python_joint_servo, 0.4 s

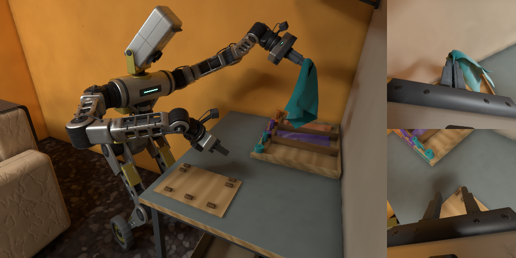R joints 88 35 -82 86 110 -53 -30, 547 -24 898, 21 71 -67, 96 -28 0, 42. L joints 122 44 -92 78 61 -74 6, 637 328 1155, 84 26 -47, -10 -78 -62, 2. Torso joints 258. Base. Camera 992 -586 1321, -65 63 -44, 70 72 -1
right.servo_j([1.534, 0.617, -1.428, 1.494, 1.913, -0.930, -0.516])
right.gripper.move(0.042)
left.servo_j([2.127, 0.772, -1.609, 1.358, 1.060, -1.292, 0.105])
left.gripper.move(0.002)
torso.move(0.258)
base.move(0.000, 0.000, 0.000)

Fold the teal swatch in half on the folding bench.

left.servo_j([2.127, 0.773, -1.609, 1.359, 1.059, -1.292, 0.105])
left.gripper.move(0.000)
